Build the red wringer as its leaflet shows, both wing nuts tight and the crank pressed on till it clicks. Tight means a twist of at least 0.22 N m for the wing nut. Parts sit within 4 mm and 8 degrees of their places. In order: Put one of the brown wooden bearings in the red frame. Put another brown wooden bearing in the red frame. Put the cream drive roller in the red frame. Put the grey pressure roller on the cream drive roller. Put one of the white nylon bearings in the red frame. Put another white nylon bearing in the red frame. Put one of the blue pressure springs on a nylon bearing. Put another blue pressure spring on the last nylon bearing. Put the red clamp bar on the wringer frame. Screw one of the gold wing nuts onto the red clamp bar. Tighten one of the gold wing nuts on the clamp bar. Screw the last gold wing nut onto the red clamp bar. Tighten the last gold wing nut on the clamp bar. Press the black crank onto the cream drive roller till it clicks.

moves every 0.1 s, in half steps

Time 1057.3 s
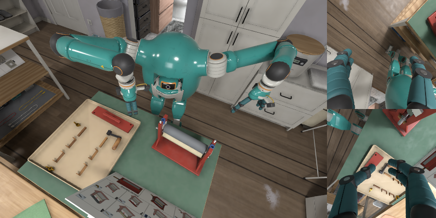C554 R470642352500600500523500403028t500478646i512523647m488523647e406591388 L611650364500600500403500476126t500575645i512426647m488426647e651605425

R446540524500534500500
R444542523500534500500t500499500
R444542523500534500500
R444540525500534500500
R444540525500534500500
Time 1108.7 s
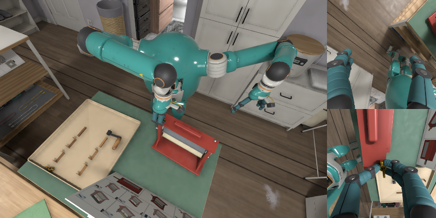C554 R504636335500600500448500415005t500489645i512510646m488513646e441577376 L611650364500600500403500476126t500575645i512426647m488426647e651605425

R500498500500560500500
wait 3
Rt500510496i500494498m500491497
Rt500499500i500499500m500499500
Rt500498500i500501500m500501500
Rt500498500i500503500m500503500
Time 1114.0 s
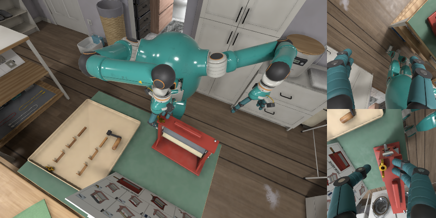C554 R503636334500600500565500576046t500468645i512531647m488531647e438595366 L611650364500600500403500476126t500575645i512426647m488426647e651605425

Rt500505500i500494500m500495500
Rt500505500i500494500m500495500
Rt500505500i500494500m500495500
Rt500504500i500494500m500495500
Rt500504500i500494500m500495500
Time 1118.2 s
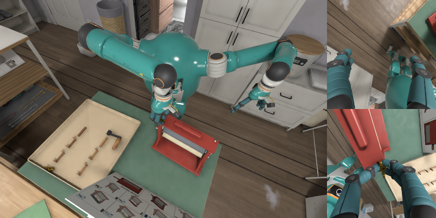C554 R504636335500600500430500429006t500487646i512509647m488512647e442575377 L611650364500600500403500476126t500575645i512426647m488426647e651605425

hold
Rt500511495i500491496m500490496
Rt500501500i500499500m500499500
Rt500499500i500501500m500501500
Rt500498500i500503500m500503500
Rt500497499i500504499m500503499
Rt500492499i500511499m500507499
R499500502500500500500t500484500i500520499m500515500
Rt500482500i500524499m500518500
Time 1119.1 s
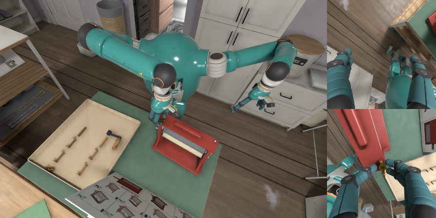C554 R504636335500600500430500429025t500478645i512520647m488521646e442575377 L611650364500600500403500476126t500575645i512426647m488426647e651605425

Ri500515500
Rt500493500
Ri500501500
hold
hold
hold
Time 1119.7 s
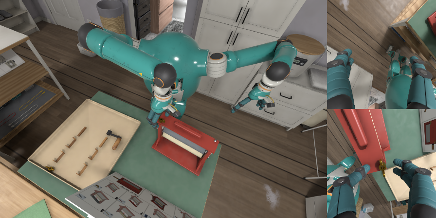C554 R504636335500600500430500429052t500465645i512534646m488534646e442575377 L611650364500600500403500476126t500575645i512426647m488426647e651605425

R500500500500456500500
R499500502500410500500
R496500502500394500500e490522486
R497500501500396500500
R497500501500396500500
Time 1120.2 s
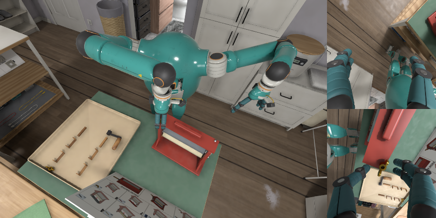C554 R503636335500600500505500400052t500465645i512534646m488534646e439580374 L611650364500600500403500476126t500575645i512426647m488426647e651605425

R497502501502394501500e495524487
R498500499502394501500
R498500499500394500500
R498500499500394500500e497518491
R499500497500394500500
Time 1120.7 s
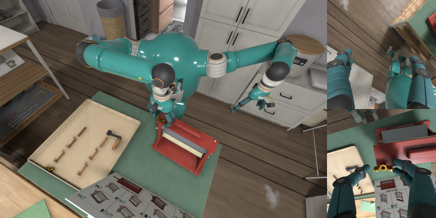C554 R503636335500600500587500451052t500465645i512534646m488534646e438587370 L611650364500600500403500476126t500575645i512426647m488426647e651606425

R499500497500394500500
R499500497500394500500e498522489
R499500497500394500500
R501500498500394500500
R501504498502394501500e502520489
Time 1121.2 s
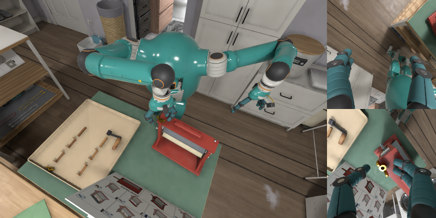C554 R503636335500600500588500547052t500465645i512534646m488534646e438593367 L611650364500600500403500476126t500575645i512426647m488426647e651605425

R502500497500402500500
R501498498500440500500
R500500500500478500500
hold
hold
Rt500504500i500496500m500496500
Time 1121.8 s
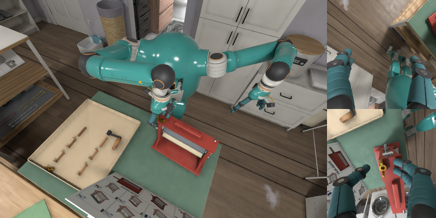C554 R503636335500600500565500576052t500465645i512534646m488534646e438596366 L611650364500600500403500476126t500575645i512426647m488426647e651605425

Rt500505500i500495500m500495500
Rt500505500m500495500
Rt500505500i500495500m500495500
Rt500505500i500495500m500495500
Rt500505500i500495500m500495500
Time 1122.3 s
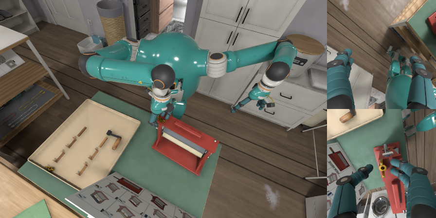C554 R503636335500600500565500576037t500473645i512527646m488527647e438596366 L611650364500600500403500476126t500575645i512426647m488426647e651605425

Rt500505500i500495500m500495500
Rt500505500i500496500m500495500
Rt500505500i500496500m500495500
Rt500505500i500496500m500495500
Rt500505500i500496500m500495500
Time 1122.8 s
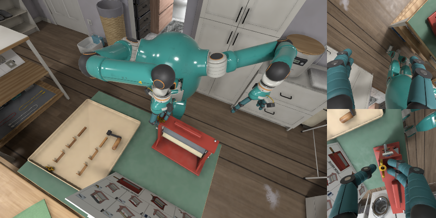C554 R503636335500600500565500576023t500481645i512521646m488520647e438596366 L611650364500600500403500476126t500575645i512426647m488426647e651605425

Rt500505500i500496500m500495500
Rt500505500i500496500m500495500
Rt500505500i500496500m500495500
Rt500505500i500496500m500495500
Rt500505500i500496500m500495500
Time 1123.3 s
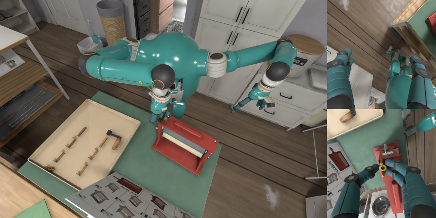C554 R503636334500600500565500576011t500487646i512515646m488514647e438596366 L611650364500600500403500476126t500575645i512426647m488426647e651605425

Rt500499500i500496500m500499500
Ri500496500m500500499
R500500500t500499499i500495500
Ri500498500
Rt500509497i500495498m500493498
Rt500515494i500491496m500489496
Rt500513495i500492496
Rt500513494i500491496m500488496
